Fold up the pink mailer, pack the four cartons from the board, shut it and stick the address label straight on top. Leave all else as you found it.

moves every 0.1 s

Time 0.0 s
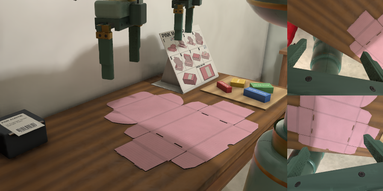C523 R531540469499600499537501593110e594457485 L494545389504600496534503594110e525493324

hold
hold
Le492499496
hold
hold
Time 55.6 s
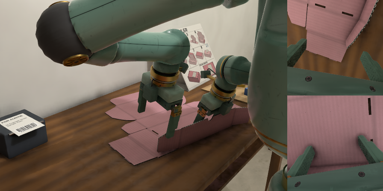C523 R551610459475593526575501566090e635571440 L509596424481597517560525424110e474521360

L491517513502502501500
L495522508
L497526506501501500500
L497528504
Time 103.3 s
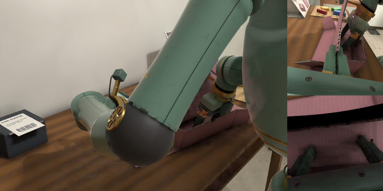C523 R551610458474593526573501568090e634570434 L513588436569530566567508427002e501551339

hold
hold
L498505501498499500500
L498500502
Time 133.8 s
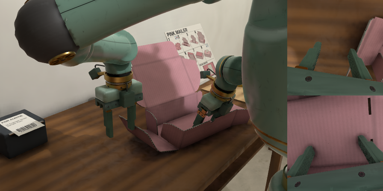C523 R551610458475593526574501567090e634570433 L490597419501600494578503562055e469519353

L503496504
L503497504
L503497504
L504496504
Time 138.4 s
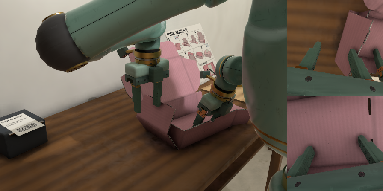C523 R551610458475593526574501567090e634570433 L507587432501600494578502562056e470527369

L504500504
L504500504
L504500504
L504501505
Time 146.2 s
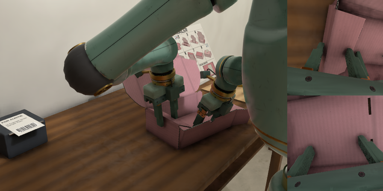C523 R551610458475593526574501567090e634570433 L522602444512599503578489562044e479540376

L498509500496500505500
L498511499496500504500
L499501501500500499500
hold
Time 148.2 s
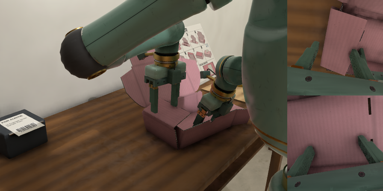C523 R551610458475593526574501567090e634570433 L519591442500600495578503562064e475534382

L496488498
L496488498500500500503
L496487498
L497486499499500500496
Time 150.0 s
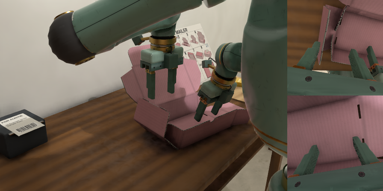C523 R552601461477595523579504561070e632569435 L517580440501600494578503562060e471527382

R504474511493501501487e494498505 L501501501500500500503
R506475513492500501500e494499504 L507503506
R507477515491500502489e495498507 L514505511500500500506
R509481517490500503500e496498507 L517506513
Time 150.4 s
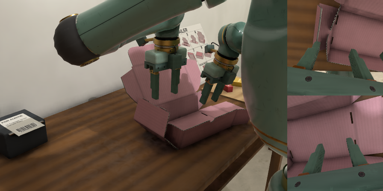C523 R555591467474596512579513560046e630569438 L520582443501600494578503562062e473529385

R510486519490499504489e498499507 L518506513500500500508
R510490520489499505500e501499508 L517507513
R511494522489499506490 L516508512
R513496523489499507500 L514510511
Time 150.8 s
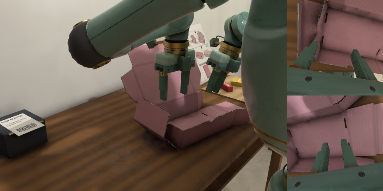C523 R559587476467594496576529558025e631568441 L527585448501600494578503562068e477533393

R514497524489498508489 L513512508
R513497524489498509500 L509516506
R513498524489499509494 L506519504500500500505e511515500
R512499524489499508500 L504521503
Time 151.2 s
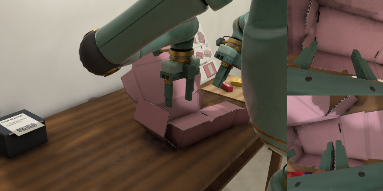C523 R565587487455587481570547554005e635568448 L530592451501600494578504562073e481538396

R509499525489498508495 L503521502
R505501525490498508500 L502522501501500500497
R501502525491499508500 L501522501
R497504526491499508500e490492519 L500523500
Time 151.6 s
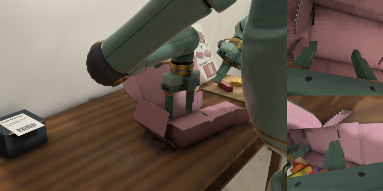C523 R567588498446578467562563547000e636565457 L531601452501600494578503562070e485543394

R494505526492499508500e486490520 L500522499
R492506526492498508500e485487522 L500522499
R491506526492498507500 L501522499
R490507526492499507500 L501522500
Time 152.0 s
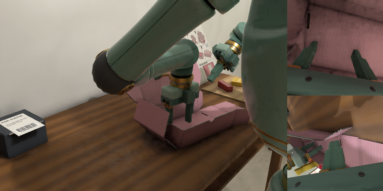C523 R564591509439566456553575540000e630560467 L531611451501600494578503562070e488547392

R491507525494499507500 L500520500
R494504516497499504500 L500512500
R498501506499500501500
L500500499
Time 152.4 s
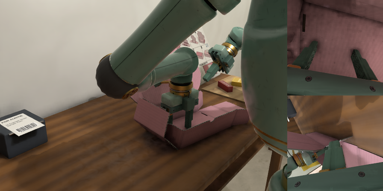C523 R562592515436560452548580536000e626553475 L531615451501600494578503562070e490549391

hold
L500500500
hold
R500500499
R499500499
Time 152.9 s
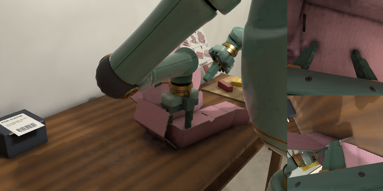C523 R562593515436561452549579537000e626554475 L531616451501600494578503562070e490549391

R499500499
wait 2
L500501500
L500504500
L500507500
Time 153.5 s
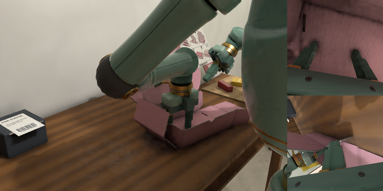C523 R562593515436561452549579537000e626554475 L531616451501600495578503562070e490549391

L500509500
L500510499
L500511499
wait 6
R499501501
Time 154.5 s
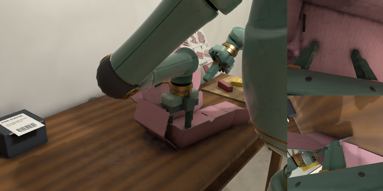C523 R562593515436561453549579537000e626554475 L531616451501600495578503562070e490549391

R499503501
R498505501
R497506502
R497505502
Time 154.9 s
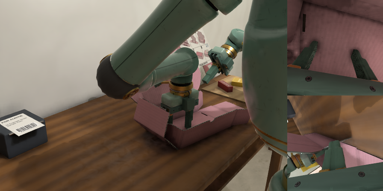C523 R561595515436561452549579537000e625553475 L531616451501600495578503562070e490549391

R498505502
R498506501
R497506501
R496505501
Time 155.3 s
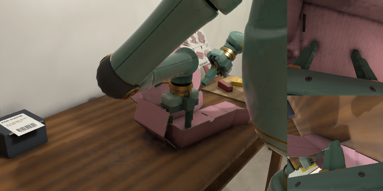C523 R560597515436561452548579537000e624552476 L531616451501600495578503562070e490549391

R497506501
R497506501
R497505500
R497505500
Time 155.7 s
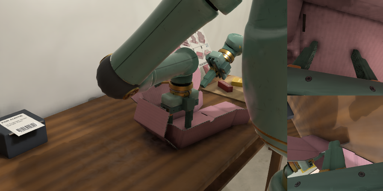C523 R559599515436561452548579537000e623551476 L531616452501600495578503562070e490549391

R497506500
R496505500
R496505500
R496505499
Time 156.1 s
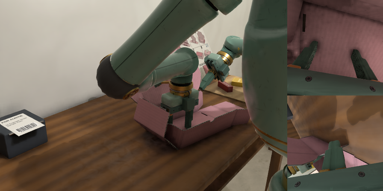C523 R558601514436561452548579537000e622550477 L531616452501600495578503562070e490549391

R496505499
R496505498
R496504499
R496505498
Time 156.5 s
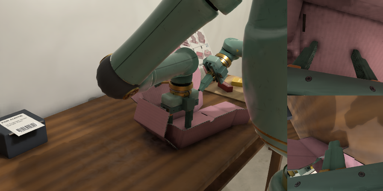C523 R556602514436561452549579537000e621550477 L531616452501600495578503562070e490549391

R496504498
R495504498
R496504499
R496504499
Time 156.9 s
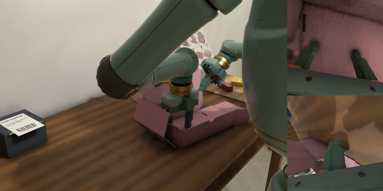C523 R555604512437561452549579537000e620550477 L531616452501600495578503562070e490549391

R496504499
R495504498
R496504498
R496504498
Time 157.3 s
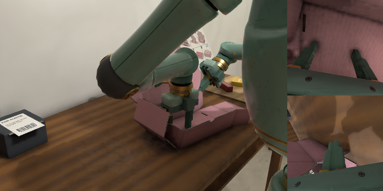C523 R553606511436561452549579537000e619549477 L531616452501600495578503562070e490549391

R496504498
R496504498
R496504498
R495504498
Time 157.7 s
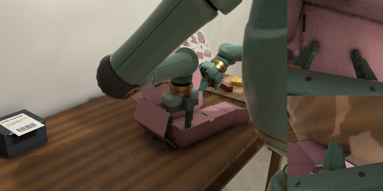C523 R552607510436561452549579537000e618549477 L531616452501600495578503562070e490549391

R495505498
R496505498
R497504498
R496504498
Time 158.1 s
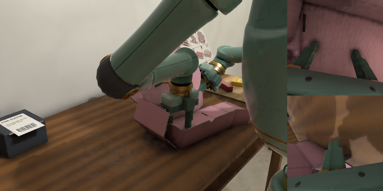C523 R550609509436561452549579537000e617548477 L531616452501600495578503562070e490549391

R496504499
hold
hold
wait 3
R499501502
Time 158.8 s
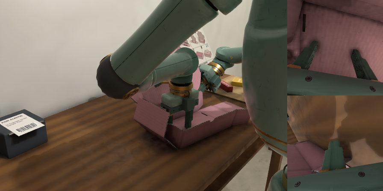C523 R549610509436561452549579537000e616547477 L531616452501600495578503562070e490549391

hold
hold
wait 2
R502501500
R504501499500500499500
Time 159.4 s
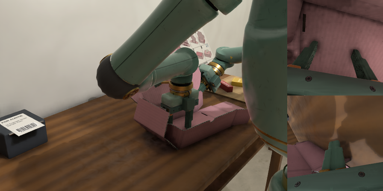C523 R549610509436561453549579537000e616547478 L531616452501600495578503562070e490549391

R505501498
R505500498
R505500498
R505500498500500499500
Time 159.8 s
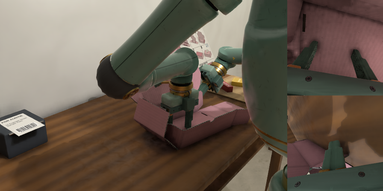C523 R552610508437562453549579537000e618550475 L531616452501600495578503562070e490549391

R505501498
R505501498501500500500
R505501498
R505500498500500499500
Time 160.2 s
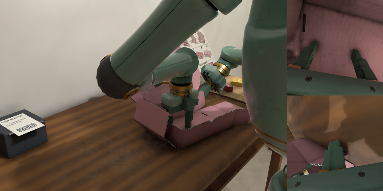C523 R554610507437562454550578538000e621554472 L531616452501600495578503562070e490549391

R505500498500500499500
R505501498
R505501498
R505500498500500499500
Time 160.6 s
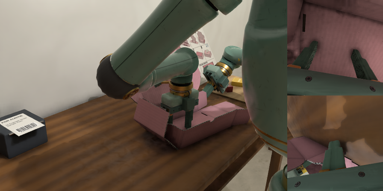C523 R556610506438563454551578538000e623556470 L531616452501600495578503562070e490549391

R505500498
R504501497
R504501497
R504500497
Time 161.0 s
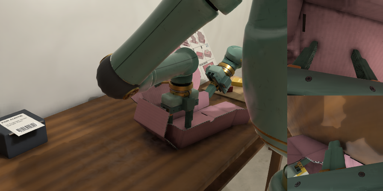C523 R558610504438564454551577538000e625558467 L531616452501600495578503562070e490549391

R505501497
R504501497
R504500497
R504500496
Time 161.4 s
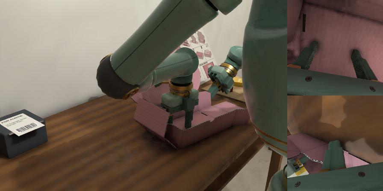C523 R560609503438564454551577538000e626560465 L531616452501600495578503562070e490549391

R504501496
R503501497
R503501496501500499500
R502500496
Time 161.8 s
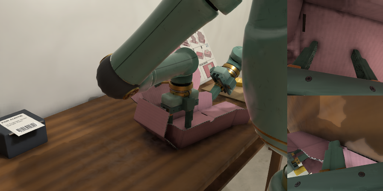C523 R562610501438564454552577538000e628561463 L531616452501600495578503562070e490549391

R502500495501500499500
R502501495500500499500e499503493
R503501496500499498500
R502500496
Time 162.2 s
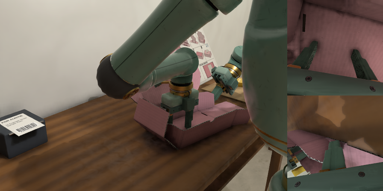C523 R563609499440566455553575539000e629563460 L531616452501600495578503562070e490549391

R501500495501500499500
R500500494501500499500
R500500495502500498500
R500500495
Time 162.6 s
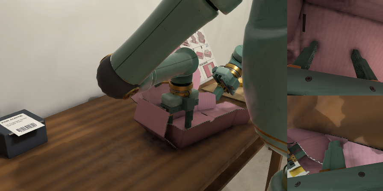C523 R564609496441568456554573541000e630564457 L531616452501600495578503562070e490549391

R500500495501500498500
R499500495501500498500
R499500496
hold
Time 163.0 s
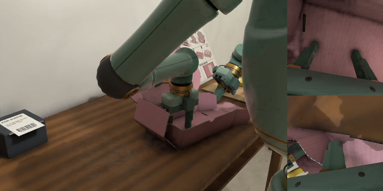C523 R564609494443570458556571542000e630565455 L531616452501600495578503562070e490549391

R499501499
hold
hold
hold
hold
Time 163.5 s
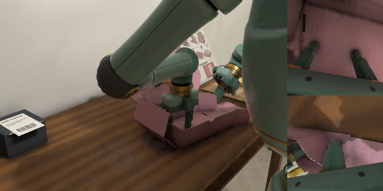C523 R564609494443570457556571542000e630565455 L531616452501600495578503562070e490549391

R499500499500500499500
R498500497501500498500
R497500495
R497500495501500499500
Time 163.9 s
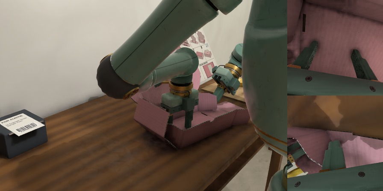C523 R563609492444572458557570543000e630565453 L531616452501600495578503562070e490549391

R498500495501500499500
R498500495501500498500
R497500495501500498500
R497500495501500498500
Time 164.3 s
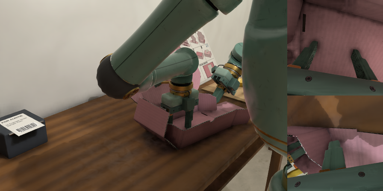C523 R562608490446574460559568544000e630566451 L531616452501600495578503562070e490549391

R496500496502500498500
R496500496502500498500
R496500497501500498500
R496500497501500498500
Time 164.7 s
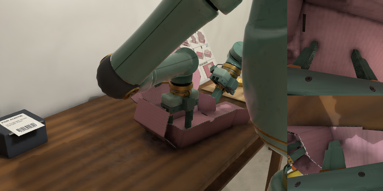C523 R561608488448576461561565546000e630566450 L531616452501600495578503562070e490549391

R495500497501500498500
R495500496501500498500
R496500496501500498500
R498500495501500498500
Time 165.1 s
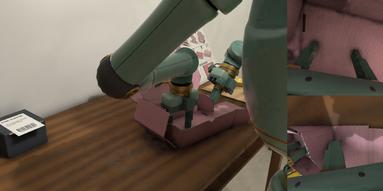C523 R560608486450578463563562547000e629566449 L531616452501600495578503562070e490549391

R500500495501500499500
R500500495501500499500
R500499495501500499500
R500500494
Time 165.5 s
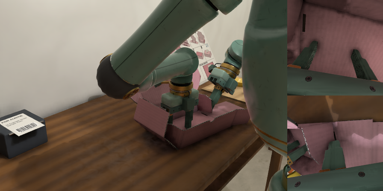C523 R560607484451580464564560548000e630567447 L531616452501600495578503562070e490549391

R500500494501500499500
R500500495501500498500
R500500495
R499500495500500499500
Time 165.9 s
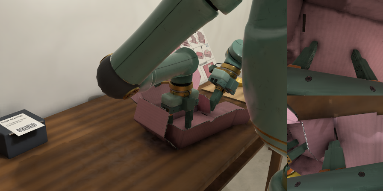C523 R560607482453581466565559548000e630568444 L531616452501600495578503562070e490549391

R497500496501500498500
R495500498
R494500499501499498500
R494500499501499498500
